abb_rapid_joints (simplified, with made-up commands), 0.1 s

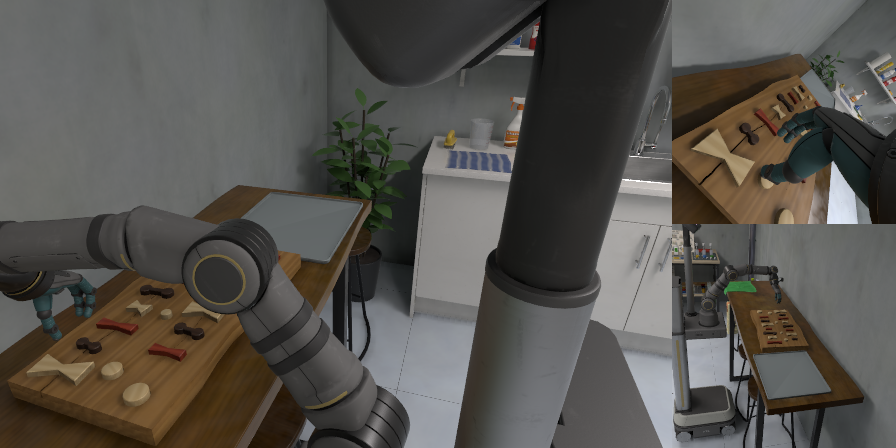R joints 7 29 20 69 -46 89 100, 543 -57 136, 1 0 -100, 7 -100 0, 44, tips 13 10 104, 20 67 105, 6 67 105. Torso joints 590. Base. Camera -14 370 580, 25 -87 -43, -96 -28 1
MoveAbsJ [7.5,28.7,19.9,69.3,-46.3,88.8,99.7], v10, fine, tool0;
g_MoveTo 44.2;
Set_thumb [13.1,10.4,104.5];
Set_index [20.2,67.0,105.2];
Set_middle [5.5,67.3,105.3];
Set_torso [589.9];
Set_base [0.0,0.0,0.0];

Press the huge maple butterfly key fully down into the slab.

MoveAbsJ [8.4,20.7,20.4,74.3,-43.9,91.2,98.0], v400, fine, tool0;
g_MoveTo 43.8;
Set_thumb [13.0,10.2,104.5];
Set_index [20.2,67.2,105.2];
Set_middle [5.5,67.2,105.2];
Set_base [0.0,0.2,0.0];
